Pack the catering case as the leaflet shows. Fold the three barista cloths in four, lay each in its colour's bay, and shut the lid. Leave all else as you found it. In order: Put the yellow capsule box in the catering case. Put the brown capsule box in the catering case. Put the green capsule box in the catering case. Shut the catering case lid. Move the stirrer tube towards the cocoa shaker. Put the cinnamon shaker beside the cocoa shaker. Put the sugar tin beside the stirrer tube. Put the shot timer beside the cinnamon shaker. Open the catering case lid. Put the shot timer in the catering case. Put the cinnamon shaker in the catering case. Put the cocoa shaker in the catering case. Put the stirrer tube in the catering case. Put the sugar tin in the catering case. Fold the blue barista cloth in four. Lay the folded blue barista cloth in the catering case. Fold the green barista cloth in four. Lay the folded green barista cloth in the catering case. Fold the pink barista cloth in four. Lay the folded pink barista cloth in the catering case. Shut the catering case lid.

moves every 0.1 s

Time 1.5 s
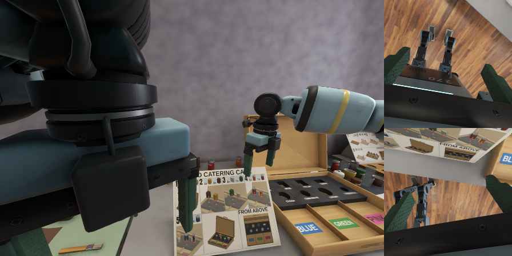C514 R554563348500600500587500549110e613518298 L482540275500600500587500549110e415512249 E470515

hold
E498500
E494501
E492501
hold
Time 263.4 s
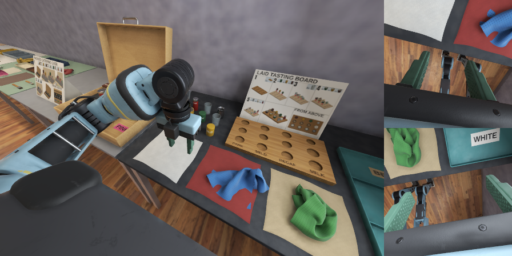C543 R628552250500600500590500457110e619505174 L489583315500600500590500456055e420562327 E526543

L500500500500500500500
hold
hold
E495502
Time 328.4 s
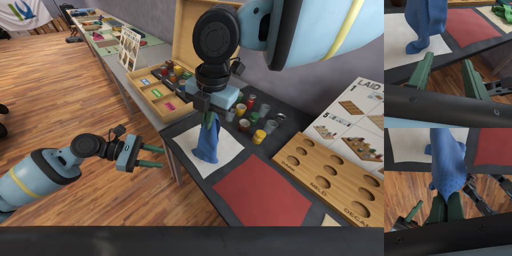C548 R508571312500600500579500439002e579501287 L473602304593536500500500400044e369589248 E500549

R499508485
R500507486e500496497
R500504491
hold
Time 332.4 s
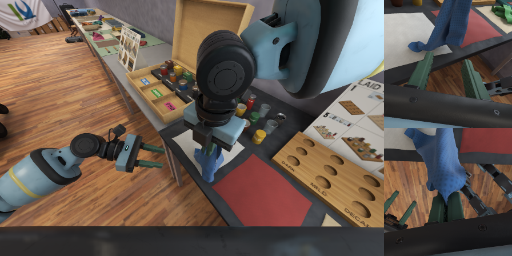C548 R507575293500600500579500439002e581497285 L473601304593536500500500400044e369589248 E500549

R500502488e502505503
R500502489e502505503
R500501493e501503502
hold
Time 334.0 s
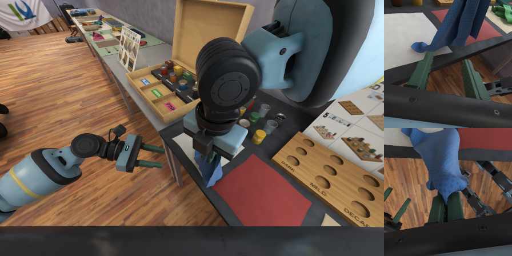C548 R507576290500600499579500439002e581499286 L473602304593536500500500400044e369589248 E500549

hold
hold
hold
hold
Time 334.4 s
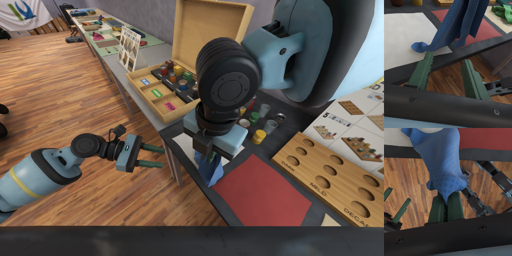C548 R507576290500600499579500439002e581499286 L473602304593536500500500400044e369589248 E500549

hold
hold
hold
hold
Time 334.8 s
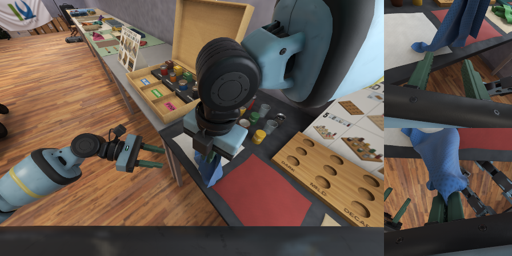C548 R507576290500600499579500439002e581499286 L473602304593536500500500400044e369589248 E500549

hold
hold
hold
hold
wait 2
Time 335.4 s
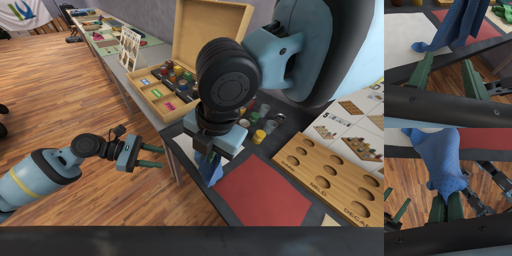C548 R507576290500600499579500439002e581499286 L473602304593536500500500400044e369589248 E500549

hold
hold
hold
hold
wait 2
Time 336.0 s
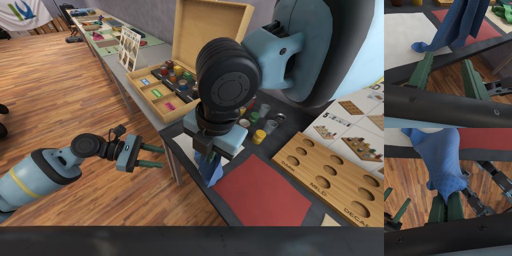C548 R507576290500600499579500439002e581499286 L473602304593536500500500400044e369589248 E500549

hold
hold
hold
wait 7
R498500498 L502503499500502500500
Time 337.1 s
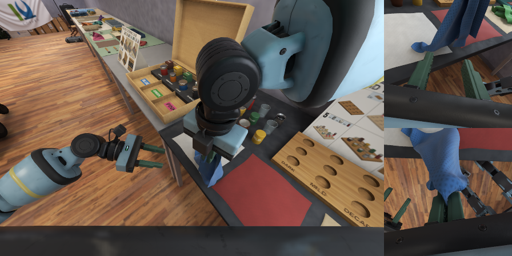C548 R507576290500600499579500439002e581499286 L473602304593536500500500400044e369589248 E500549

R495500497 L504506497500505500503
R494501497 L505507496500506501500
R494501497 L505507497500505501495
R494501497 L505507497500505501500
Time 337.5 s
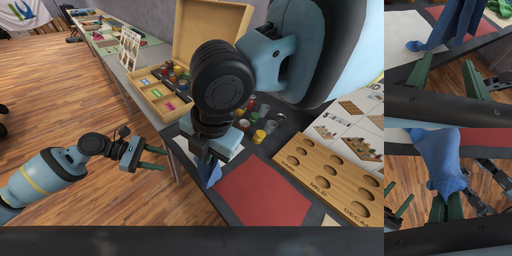C548 R505576289500600499579500439002e579499286 L475604302593537493492500400047e372591250 E500549

R494501497 L505507496500506501500
R493501497 L504506497501505501500
R493500497 L504506498501505501500
R494500497 L504506498500505501500
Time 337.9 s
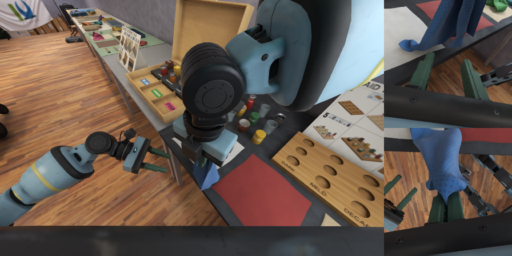C548 R502577287500600499579500439002e576499287 L477607301591538485484501401042e375593253 E500549

R494501498 L505506497500505501500
R494501498 L505506496500506501503
R494501497 L504506497500506501500
R493500497 L504506497500505501495
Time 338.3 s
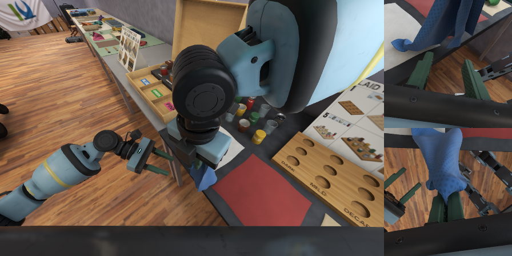C548 R500577286500600499579500439002e573499288 L479610300589539478476500403045e378594255 E500549

R493500497 L504507497500505501500e505500507
R493501497 L504507497500505501500
R494501497 L503506497500505501500
R497500498 L502504498
